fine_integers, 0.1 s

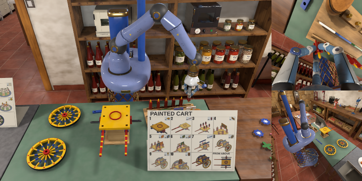R 240 441 111, 0 0 -100, 10 -99 0, 10, tips 0 -10 144, 14 5 146, -14 5 146. Base. Camera 1284 90 937, -80 1 -60, 3 100 -2
23986,44116,11093,-31371,-1596,-45,997,0,-969,14409,1378,477,14558,-1375,513,14562,0,0,0

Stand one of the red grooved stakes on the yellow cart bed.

25038,43197,11563,-31373,-1596,-41,0,0,-713,14291,282,174,14058,-286,293,14064,5,-2,0
